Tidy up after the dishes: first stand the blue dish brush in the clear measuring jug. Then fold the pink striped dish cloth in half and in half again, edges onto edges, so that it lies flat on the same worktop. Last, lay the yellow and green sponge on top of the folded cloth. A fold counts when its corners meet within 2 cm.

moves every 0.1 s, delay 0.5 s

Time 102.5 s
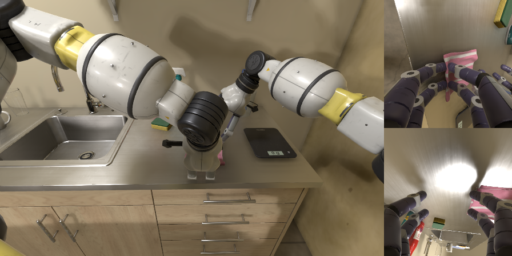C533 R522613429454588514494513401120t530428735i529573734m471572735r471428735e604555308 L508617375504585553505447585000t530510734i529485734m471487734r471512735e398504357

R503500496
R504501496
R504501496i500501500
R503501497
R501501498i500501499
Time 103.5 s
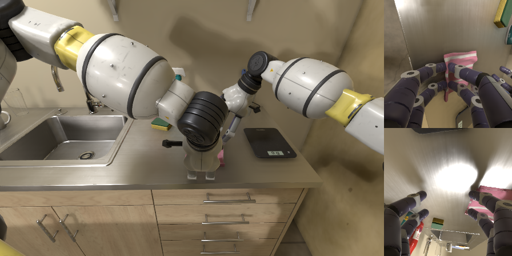C533 R524613426454588515494514401118t530428735i529571735m471572735r471428735e609555307 L508617375504585553505447585000t530510734i529485734m471487734r471512735e398504357

Ri500502500 Lt500501497i500507496m500505496r500495495
Lt500510500i500495500m500493500r500508499
Lt499511501i500492501m500491501r500510500
Lt499510502i500490502m500490502r500511502
Lt500504501i500496501m500496501r500505501
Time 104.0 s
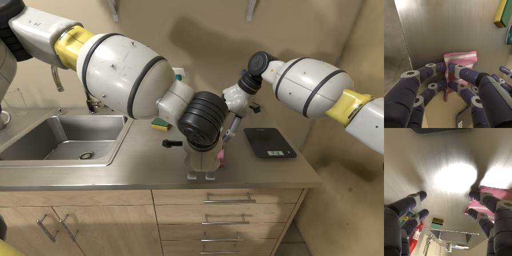C533 R524613426454588514494513401119t530428735i529572734m471572735r471428735e609555307 L508617375504585553505447585000t530510734i529485734m471487734r471512735e398504357

Lt501500500r500501500
R500500500 L500500500t500499500i500498501m500498501r500499500
R500497500 L500498499
R500494500i500501500 L500494497e500494496
R501487500 L499487495m500499500e499490493
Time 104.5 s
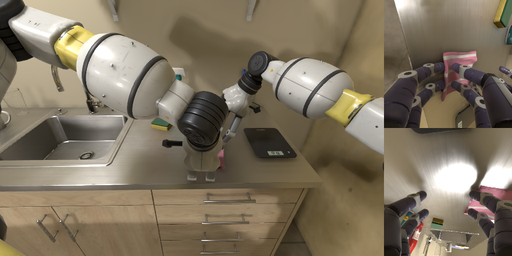C533 R524613426454588514494513401120t530428735i529573734m471572735r471428735e609555307 L508617375504585553505447585018t529523735i529479734m471479734r471522735e398504357

R505482498i500499500 L500480493i500501500
R517481492499499500500 L502477496499496498500m500501500
R531485485497498500500 L506477502498492496500m500501500
R541489482496498501500 L510485512496489494500
R543492480496498501500 L512494519495486492500
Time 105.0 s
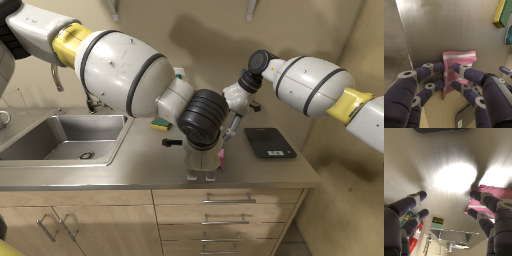C533 R524611426454588514494513401121t530428735i529574734m471572735r471428735e609555307 L508615374504585553505447585019t529522735i529478735m471478735r471522735e398503357

R543493479495498501500 L512500523495485491500e504507504
R545492478495497501500 L513500523496485491500
R545492479495497501500 L512500521497485491500
R544493479495497500500 L512501522497485491500
R539494481494498500500 L512502523496485490500
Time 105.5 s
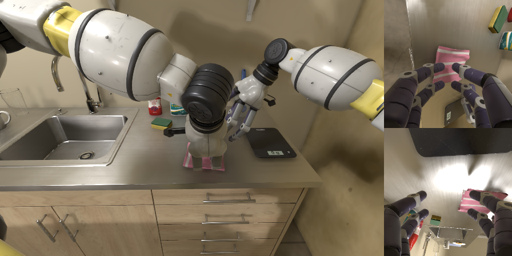C533 R538603420454588511496511401120t530428735i529573734m471572735r471428735e618551304 L511605376504586550491450586018t529522735i529478735m471478735r471522735e396500354

R534494484495498500500 L512500522496485490500
R524496488496498500500 L511500522497485490500e502507504
R515498492 L512500522497486491500e502506504
L512501522497486491500e502508505
L511501522496485490500e502509505
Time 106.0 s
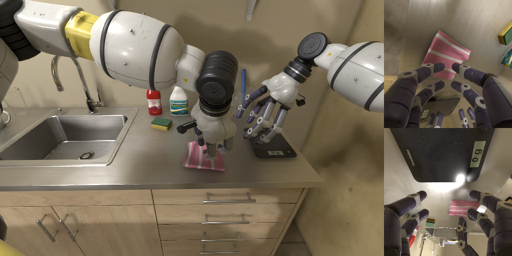C533 R561598408453588504500505400120t530428735i529573735m471572735r471428735e636550296 L517605388504590543459462583018t529522735i529478735m471478735r471522735e398504357

L511501522497485490500
R500500500 L511500522497486490500
L511501520497487491500
L510501519498488492500
L508501514499491494500
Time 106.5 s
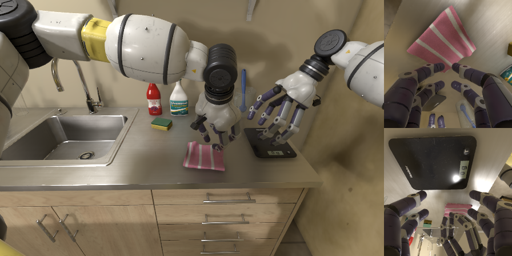C533 R570597404452588500501501400120t530428735i529573735m471572735r471428735e641550293 L524606399508592538431478569018t529522735i529478735m471478735r471522735e401509360

L504500508500495496500
R500500500 L502499503
hold
hold
L500500500500500500500
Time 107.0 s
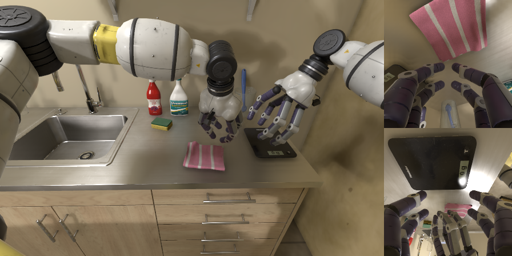C533 R570597404453588499501500400120t530428735i529573735m471572735r471428735e641550294 L530607410513593534413494550018t529522735i529478735m471478735r471522735e403514363

hold
L500501500
L500502500
L499504500500499500500
L499507499500498500500
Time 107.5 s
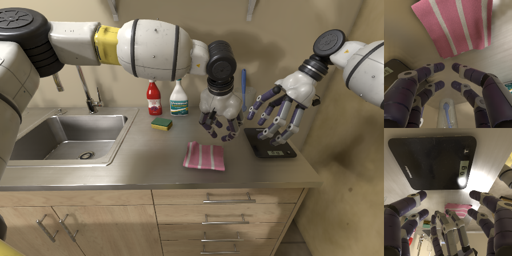C533 R570597404453588499501500400120t530428735i529573735m471572735r471428735e641550294 L531606412515593534412496547018t529522735i529478735m471478735r471522735e403515363

L499511499500497500500
L500514499500496500500
L500516499500495500500
L500514498500496500500
L499512498500497500500
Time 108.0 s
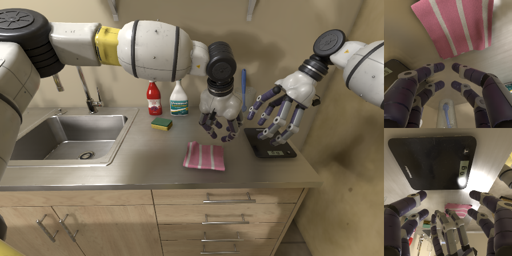C533 R570597404453588499501500400120t530428735i529573735m471572735r471428735e641550294 L531607412514593534411496546018t529522735i529478735m471478735r471522735e403516364

L499508499500498500500e502499500
L500505500
L499504500500499500500i500499500
hold
Li500497501
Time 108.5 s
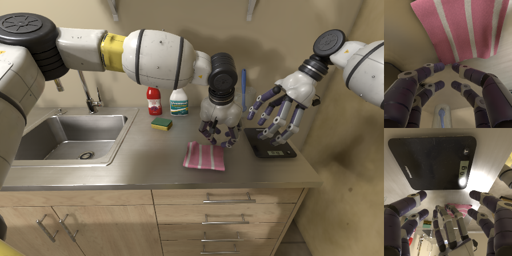C533 R570597404453588499501500400120t530428735i529573735m471572735r471428735e641550294 L530615411512593535408496540018t529522735i529478735m471478735r471522735e405518365

hold
hold
L499504501499500498500i500497502
L498504501499500497500t501499500
L498503501499501498500
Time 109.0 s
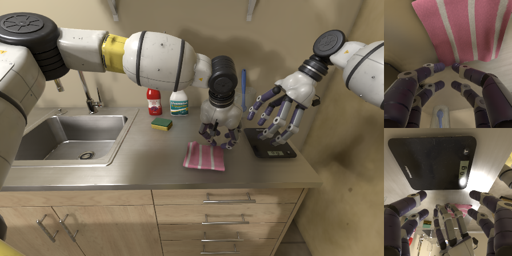C533 R570597404453588499501500400120t530428735i529573735m471572735r471428735e641550294 L530616411511593535407497537017t529522735i529479734m471478735r471522735e406517365

Li500497502
hold
Lt500501500
Lt500496500i500504501m500506500r500495500
Li500505500
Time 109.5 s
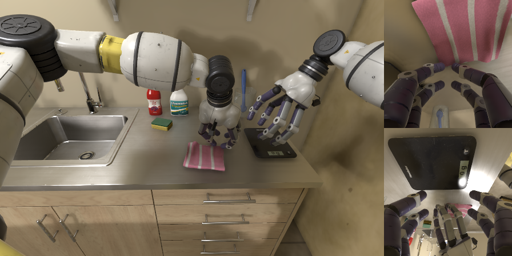C533 R570597404453588500501500400120t530428735i529573735m471572735r471428735e641550294 L530616411514593534407500538017t529521734i529479734m471478735r471522735e404518365

Lt500496500i500506500m500506500r500495500
Lt500496500i500506499m500506499r500495500
Lt500496500i500506500m500506500r500495500
L499504501t500496500i500505500m500505500r500495500
Lt500496500i500505500m500505500r500495500
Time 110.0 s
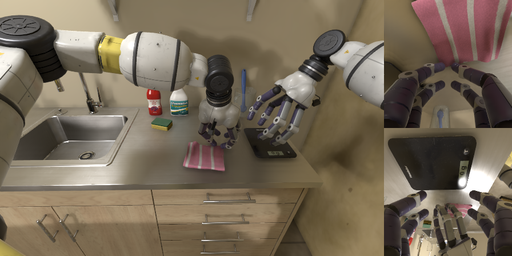C533 R570597404453588499501500400120t530428735i529573735m471572735r471428735e641550294 L530616411514593534408500538013t530519734i529480735m471481735r471520735e403519365

Lt500496500i500506500m500506500r500494500
Lt500495500r500494499
Lt500500499i500502500r500493499
Lt500495498i500507497m500508496r500492496
Lt500492497i500512496m500512495r500488495
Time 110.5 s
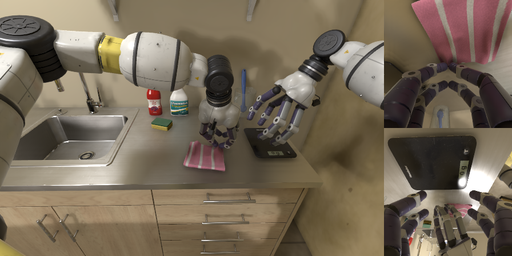C533 R570597404452588499501500400120t530428735i529573734m471572735r471428735e641550294 L530616411514593534408500538001t530513734i529487735m471489735r471513735e403519365

L499504501501500500500i500512495m500513494r500488494
Lr500488495
hold
hold
L499502501
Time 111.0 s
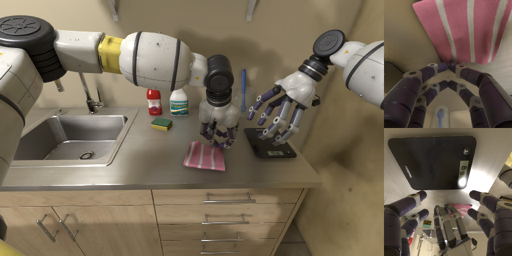C533 R570597404453588499501500400120t530428735i529573735m471572735r471428735e641550294 L530616411514593533408501538000t530513735i529488735m471490736r471511736e403519365

L499499501i500512496m500512495
L499496501t500497498i500507497m500506496r500494496
L500492501t500504499i500498498m500496498r500503498
L500489501t500509499i500491499m500489499r500510499
L500487500t500509500i500490500m500489500r500510500
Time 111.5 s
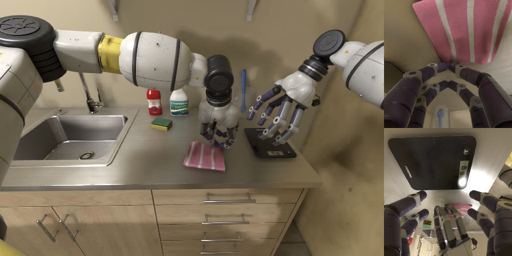C533 R570597404453588499501500400120t530428735i529573735m471572735r471428735e641550294 L530616411514593534407501538000t530512735i529487735m471491736r471511736e403519365

L500486500
L501486500
L500489501
L500493500
hold
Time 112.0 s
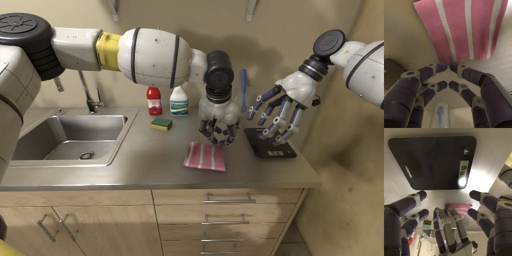C533 R570597404452588499501500400120t530428735i529573735m471572735r471428735e641550294 L530612411514593534408500538010t530519734i529483734m471484734r471517734e402518364

hold
hold
L498500501500499500500t500512500i500489500m500488500r500512500
L496501502499498500500t500523500i500477500m500476500r500524500
L493502503498496500500t500528500i500470500m500470500r500530500
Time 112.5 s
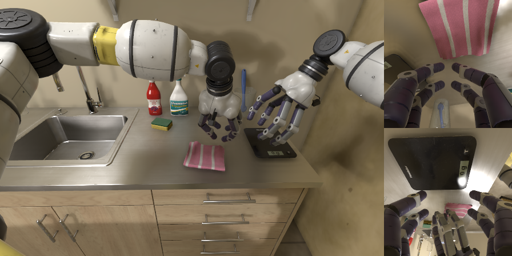C533 R570597404453588499501500400120t530428735i529573735m471572735r471428735e641550294 L530607411514593534408500538019t530522735i529478735m471479735r471522735e402515363

L490504504497495501500t500519500
L487504505497494501500
L486504505497493501500t500503500e497499499
L485504505496492501500e497499499
L486504505496492501500e498501500
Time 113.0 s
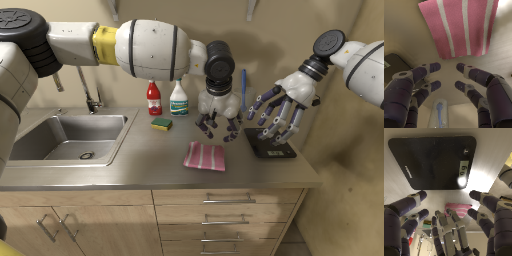C533 R570597404452588499501500400120t530428735i529573735m471572735r471428735e641550294 L529607412514593534407501536053t530540735i529462735m471462735r471538735e402515364

L486504506496492501500e498503501
L486505505497493501500e497501500
L487504505497494502500
L488503504497494502500
L492503503498495501500
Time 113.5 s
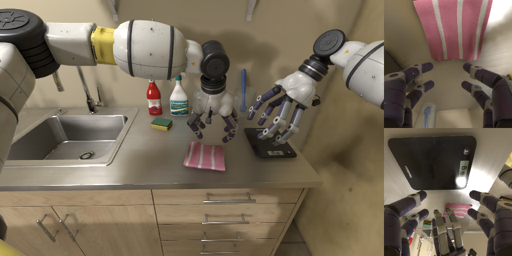C533 R570597404452588500501500400120t530428735i529573735m471572735r471428735e641550294 L521609414509595529403502524083t530554735i529446735m471446735r471554735e400516363

L495502502
hold
L499500500
L500502500
L500504501
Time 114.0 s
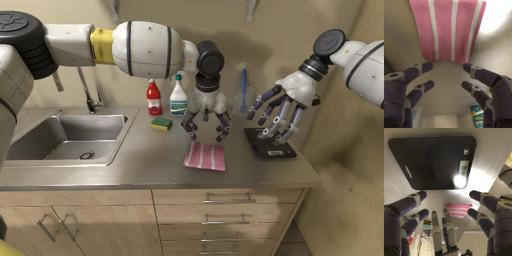C533 R570597404453588500501500400120t530428735i529573735m471572735r471428735e641550294 L514611416504597524401501511083t530554735i529446735m471446735r471554735e398517364

L500507500
L500509500
L500511500
L500511500
L500509500
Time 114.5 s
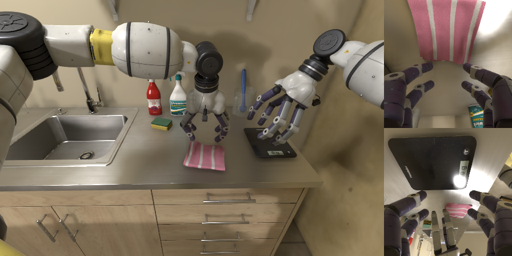C533 R570597404453588499501500400120t530428735i529573735m471572735r471428735e641550294 L513612416503597524401501510083t530554735i529445735m471446735r471554735e398517364

L500505500
hold
hold
hold
L500504500500500499500t500502500i500498500m500497500r500502500
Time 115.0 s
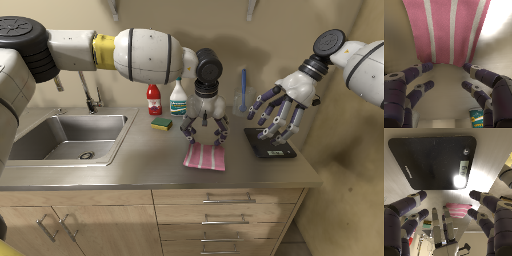C533 R570597404453588499501500400120t530428735i529573735m471572735r471428735e641550294 L513617416503597524401501510083t530555735i529446735m471446735r471554735e398519365

Lt500503500i500497500
Lr500502500
L500504500t500503500i500497500
Lt500506500i500494500m500497500r500503500
Lt500507501i500493501r500503500
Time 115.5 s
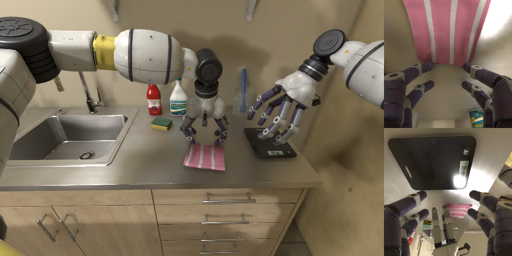C533 R570597404453588499501500400120t530428735i529573735m471572735r471428735e641550294 L513617416503597523401501510084t529555735i529446735m471446735r471554735e398519365

Li500493501
Lt500506501i500492501
Lt501508501i500490500m500497500r500503500
Lt501509501i500490500r500503500
hold
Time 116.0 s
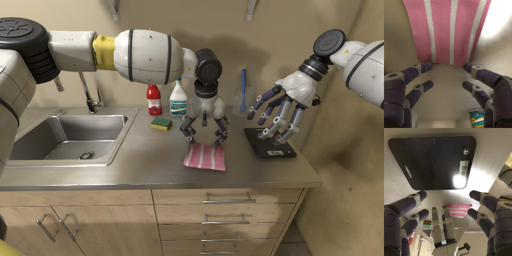C533 R570597404452588499501500400120t530428735i529573735m471572735r471428735e641550294 L513617416503597523401501510087t529557734i529444734m471442735r471557735e398520365

L499504500t500507501
Li500501500
Lt500499500i500503500m500504500r500496500
Lt500494499i500508500m500508499r500492499
Lt500493499i500509500m500509499r500491499
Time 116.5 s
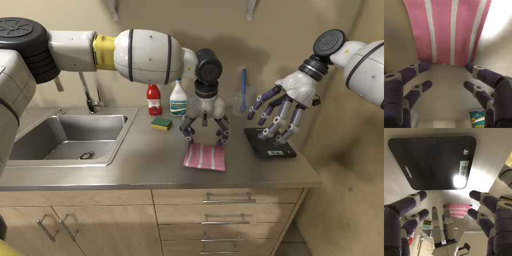C533 R570597404453588499501500400120t530428735i529573735m471572735r471428735e641550294 L513617416503597523401501510102t530562735i529435734m471439735r471561735e398520365

Lt500493499
Lt500495500i500506500m500504500r500497500
Lm500502500
hold
Li500502500
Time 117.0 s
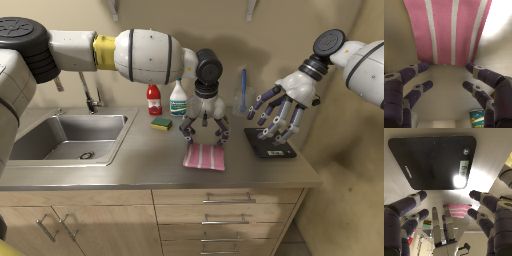C533 R570597404452588499501500400120t530428735i529573735m471572735r471428735e641550294 L513617416503597523401501510100t530561734i529436734m471444734r471556734e398520365

Lm500499500
L503504499501501500500t500500501i500500501m500497501r500502501
L507504498501503500500t500503501i500498501m500492501r500507501
L511504497500505500500t500506500i500495500m500489500r500511500
L512504497500505500500t500502500i500497500m500494500r500506500
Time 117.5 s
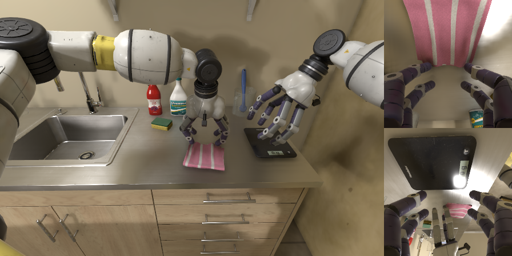C533 R570597404453588499501500400120t530428735i529573735m471572735r471428735e641550294 L513617416503597523401501510090t529557734i529441734m471449734r471551734e398520365

L512504497501505499500t500505500i500491500m500493500r500507500
L511503496501505499500i500490501m500496500
L507501497t500506500i500487501m500494500r500506500
L504498499t500505500i500489501
L502492500t500506500i500488500m500495500r500505500
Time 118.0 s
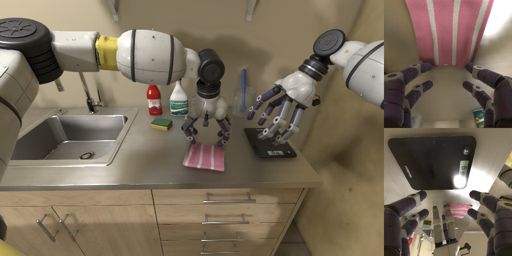C533 R570597404453588499501500400120t530428735i529573735m471572735r471428735e641550294 L516617416504597522401500515095t529562734i529442734m471440734r471560734e400520365

L500485500i500496500
L500482500500501500500t500499500i500502500
L500483500i500505500
L500488500
L500493500
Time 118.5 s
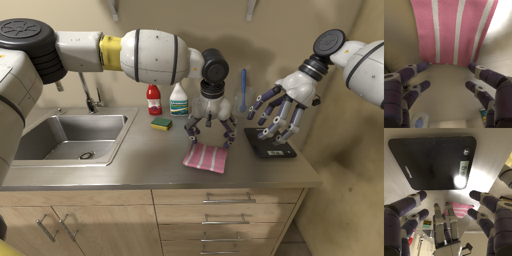C533 R570597404453588499501500400120t530428735i529573735m471572735r471428735e641550294 L520616414505597523402501520116t529570734i529428735m471433735r471566734e402520365

L500497500
hold
hold
L501501499500502500500t500496500i500503500m500504500r500496500
L502501497500505500500t500488500i500512500m500512500r500488500
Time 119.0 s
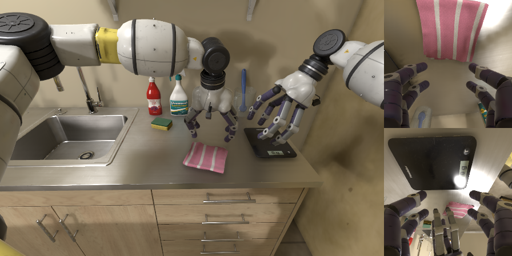C533 R570597404453588499501500400120t530428735i529573735m471572735r471428735e641550294 L520608414506597523402501521115t529570734i529429735m471431735r471569734e401517364

L503500494500509500500t500488500i500512500m500512500r500488500
L504500491500514500500t500488500i500512500m500512500r500488500e496500500
L505500490499517501500t500488500i500512500m500512500r500488500
L505500489499518501500t500489500i500512500m500511500r500489500
L505501490499518500500t500498499i500505499m500504499r500496499
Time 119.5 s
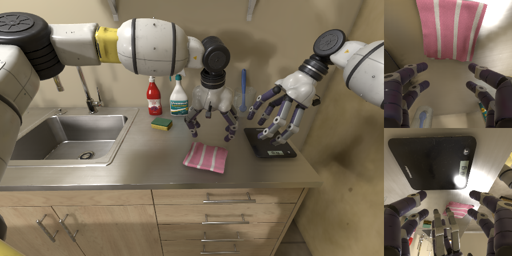C533 R570597404452588499501500400120t530428735i529573735m471572735r471428735e641550294 L520608414506597523403501523110t529567734i529431735m471433735r471567734e402517364

L505501490499519500500t500497500i500504500m500503500r500497500
L505500490498519501500i500503500m500503500r500497500
L505500490498518501500t500494499i500507499m500508499r500493499
L505501490499518500500t500499500i500502500m500502500r500498500
L504501491499518500500t500501500i500499500m500498500r500501500
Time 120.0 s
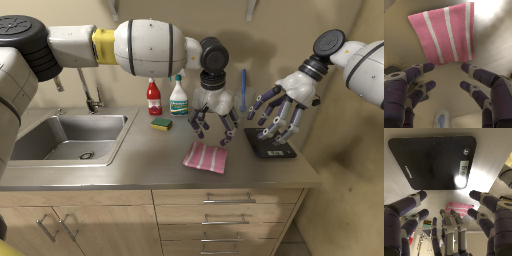C533 R570597404453588499501500400120t530428735i529573735m471572735r471428735e641550294 L523608409511597520413500550071t529547735i529451735m471452735r471548735e399518365

L504500491499518501500t500502501m500497501r500503501
L505501491499519501500
L506501490499518501500
L505501491499518500500
L505500491499518500500e503505502
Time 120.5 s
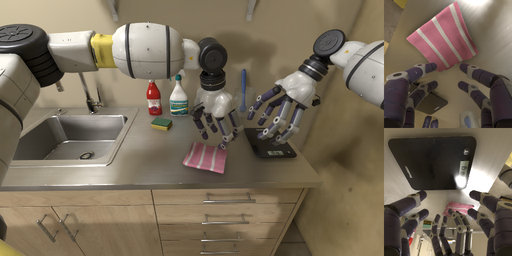C533 R570597404453588499501500400120t530428735i529573735m471572735r471428735e641550294 L526608403516598513436500577063t529544734i529456734m471457734r471543734e398523366

L505501491498518501500e505505502
L506501491498518501500e507505502
Re500498500 L505501491499518501500
L505500491499518501500
L506499490499518500500
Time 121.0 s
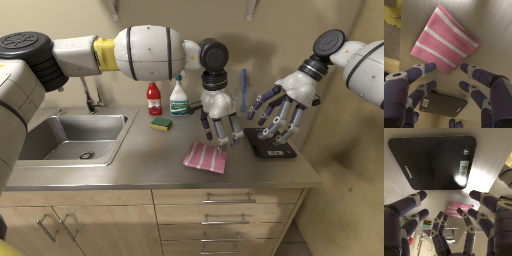C533 R570597404453588499501500400120t530428735i529573735m471572735r471428735e641550294 L528609398518598506467500594066t529546735i529454734m471454735r471546735e398527368

L506501490499519500500
L505502490499519501500
L506501490499518501500
L507500490499518501500
L506503489499518501500
